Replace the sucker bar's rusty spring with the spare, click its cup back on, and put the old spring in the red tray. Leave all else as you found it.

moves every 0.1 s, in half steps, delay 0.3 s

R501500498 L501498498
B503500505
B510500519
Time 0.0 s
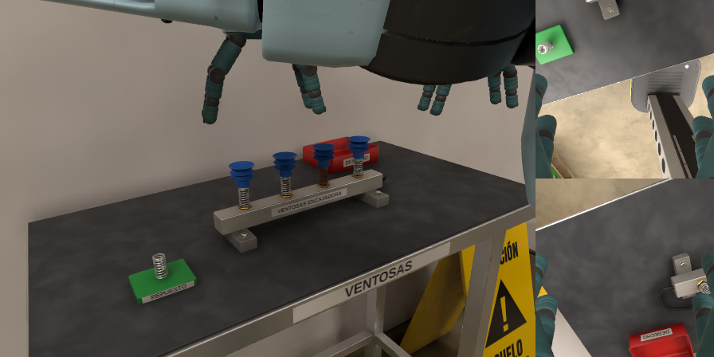C521 R578533414500600500402500482112t519434631i519566631m481566631r481434631e643456380 L496523375500600500598500518112t519566631i519434631m481434631r481566631e451480314

B520501536
B529501551
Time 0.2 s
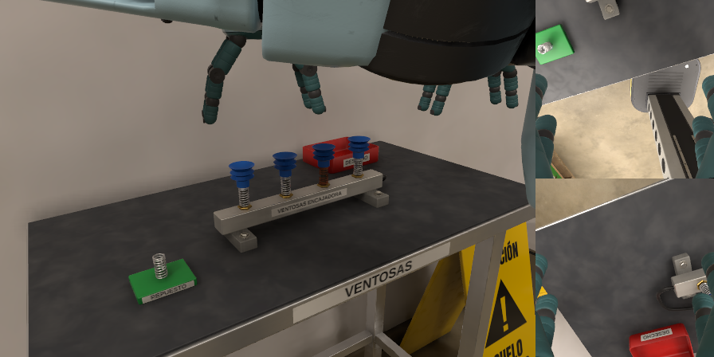C521 R578533414500600500402500482112t519434631i519566631m481566631r481434631e643456380 L496523375500600500598500518112t519566631i519434631m481434631r481566631e451480314

B534502561
R499500502 L499502502 B536502564
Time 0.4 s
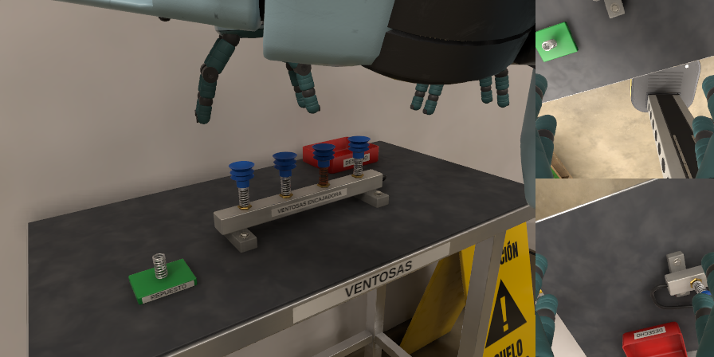C521 R571532417500600500403500476112t519434631i519566631m481566631r481434631e637456387 L491522374500600500597500524112t519566631i519434631m481434631r481566631e450480311

B534502561
B528501552
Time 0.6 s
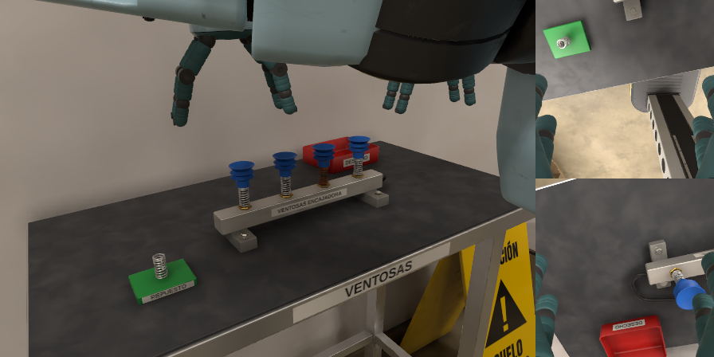C521 R561533422500600500405500470112t519434631i519566631m481566631r481434631e632456393 L484522374500600500595500530112t519566631i519434631m481434631r481566631e448480309

B520501538
B511501520
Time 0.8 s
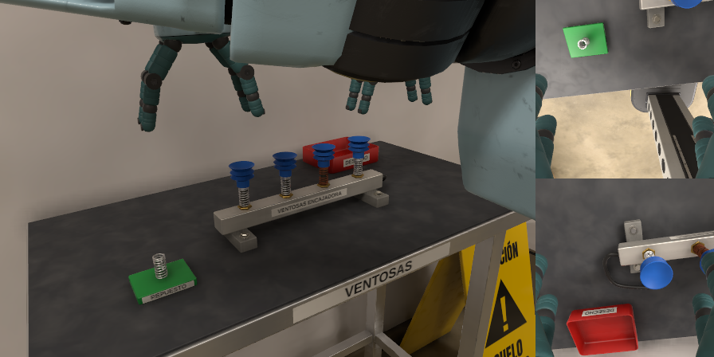C521 R546533428500600500408500461112t519434631i519566631m481566631r481434631e620456405 L475523373500600500592500539112t519566631i519434631m481434631r481566631e446480304

hold
hold
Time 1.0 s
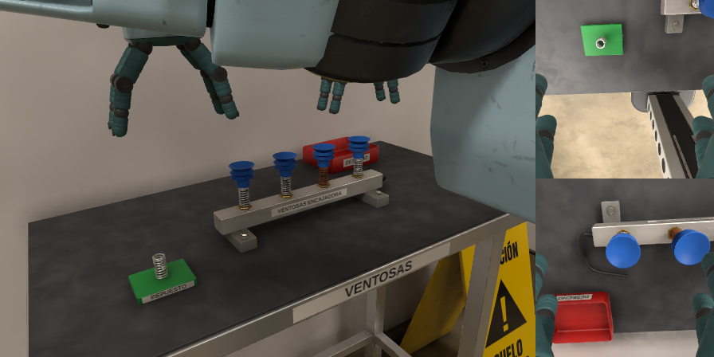C521 R535533431500600500411500454112t519434631i519566631m481566631r481434631e610456415 L468523370501600500589500546112t519566631i519434631m481434631r481566631e444481299

hold
hold
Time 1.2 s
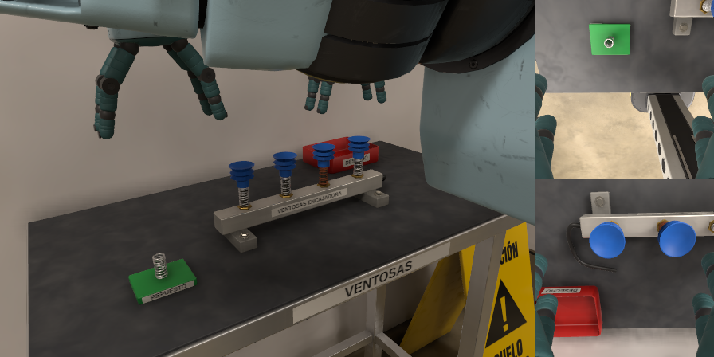C521 R532533431500600500412500452112t519434631i519566631m481566631r481434631e605455418 L466523369500600500588499548112t519566631i519434631m481434631r481566631e443481296

hold
hold
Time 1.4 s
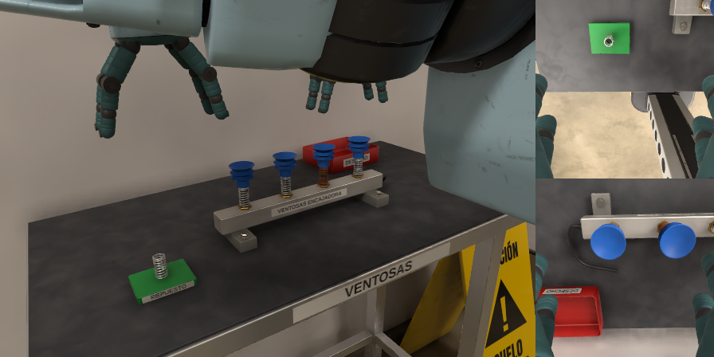C521 R533532430500600500412500452112t519434631i519566631m481566631r481434631e605456418 L467522369500600500588500548112t519566631i519434631m481434631r481566631e443481297

hold
hold
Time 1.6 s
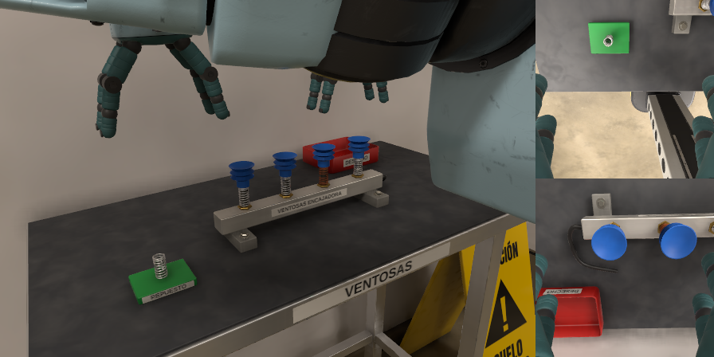C521 R533532431500600500412500452112t519434631i519566631m481566631r481434631e605456418 L466523369500600500588500548112t519566631i519434631m481434631r481566631e443481297

R513496502500492500500t500507500i500493500m500493500r500507500 L511500504500516500500t500493500i500507500m500507500r500493500
R524494506500482500500t500512500i500488500m500488500r500512500 L519502513500536500500t500488500i500512500m500512500r500488500
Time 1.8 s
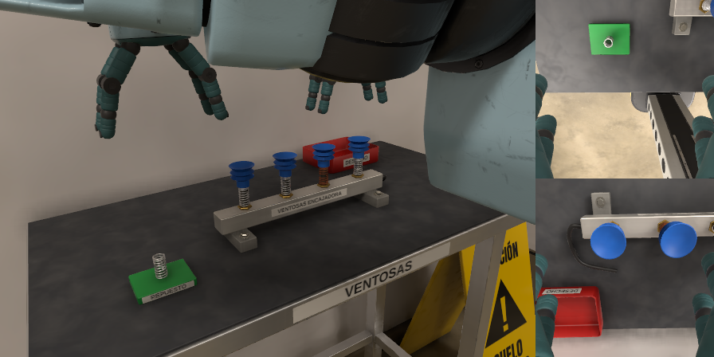C521 R532533431500600500412500452112t519434631i519566631m481566631r481434631e605456418 L466523369500600500588500548112t519566631i519434631m481434631r481566631e443481297

R542490514500462500500t500511500 L532504525500572500500t500488500i500512500m500512500r500488500
R561486521500446500500t500511499i500489499m500489499r500511499 L546506534500602500500t500489500i500511500m500511500r500489500
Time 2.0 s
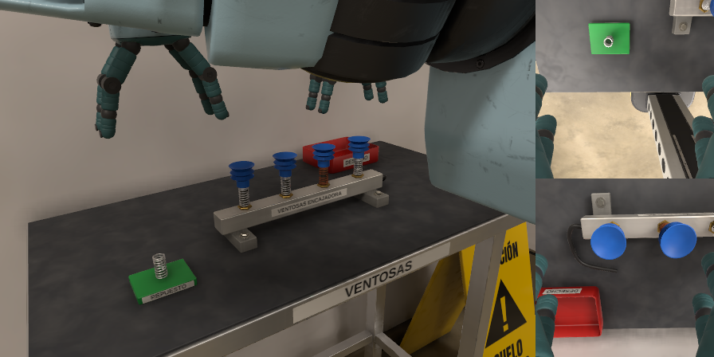C521 R533532431500600500412500452112t519434631i519566631m481566631r481434631e605456418 L466523369500600500588500547112t519566631i519434631m481434631r481566631e443481297

R576482526500432500500t500511500i500489500m500489500r500511500 L558506542500626500500t500489500i500511500m500511500r500489500
R585480527500426500500t500511500i500489500m500489500r500511500 L564506545500636500500t500489500i500511500m500511500r500489500e505484570
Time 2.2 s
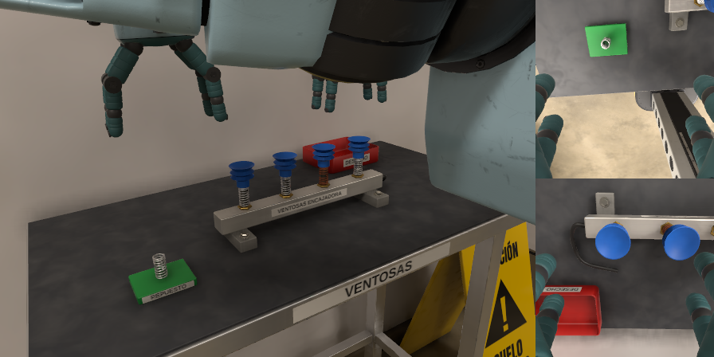C521 R534532431500600500415500447098t519443631i519558632m481558632r481442632e606456419 L468523370500600500593500538099t519557631i519442631m481442631r481558631e443480298

R587480530500422500500t500512500i500488500m500488500r500512500 L565508547500642500500t500489500i500511500m500511500r500489500e508484573
R587480530500420500500t500512500i500489500m500489500r500511500 L562508547500644500500t500489500i500511500m500511500r500489500e511486573
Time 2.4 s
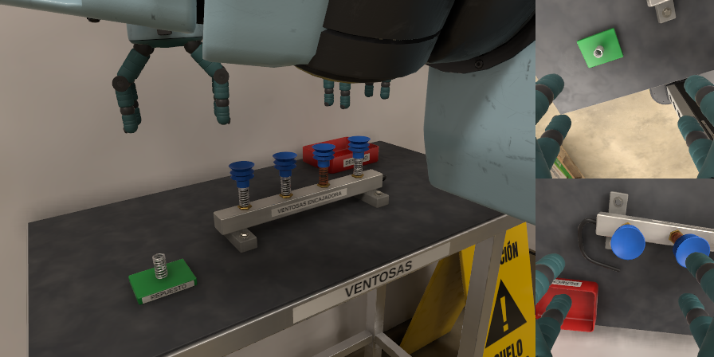C521 R539531433500600500424500435086t519449631i519552631m481552631r481448631e611456419 L471524373500600500600500509087t519551631i519448631m481448631r481552631e443480302

R587480530502420499500t500512500i500489500m500489500r500511500 L562508547502644499500t500495500i500511500m500511500r500489500e513492573
R586480529502420499500t500512500i500488500m500488500r500512500 L562510547502644499500t500495500i500504500m500504500r500496500e516496573
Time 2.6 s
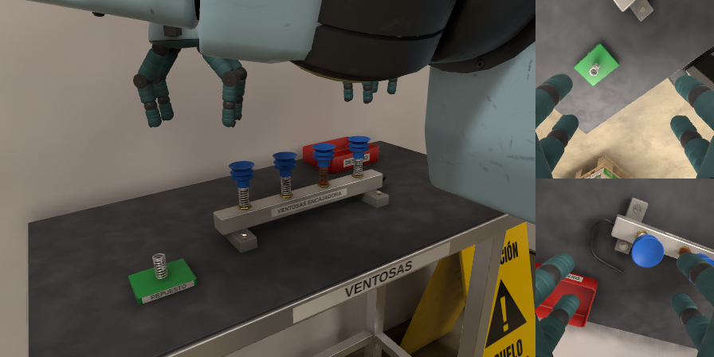C521 R546529436500600500439500421073t519456631i519546631m481546631r481454631e617457420 L476524377500600499596500471073t519544631i519454631m481454631r481546631e443479307

R585480527500422497500t500511500i500488500m500488500r500512500 L562508547502644499500t500496500i500505500m500505500r500495500e519500574
R580480525500426497500t500505500i500489500m500489500r500511500 L562510547502644499500t500495499i500506499m500506499r500494499e522502574
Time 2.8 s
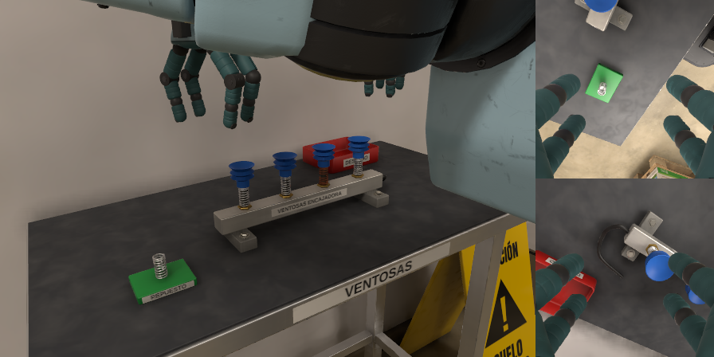C521 R552528438499600500458500409059t519464631i519539631m481539631r481461631e624459420 L481525381499600499577500436061t519537631i519460631m481460631r481540631e444477313

R567484522500440497500t500504500i500495500m500495500r500505500 L562508547500644500500t500488497i500519496m500519496r500481496e525504574
R549488516502456499500i500498499m500498499r500502499 L562510547500644500500t500500499i500501500m500501500r500499500e529508576
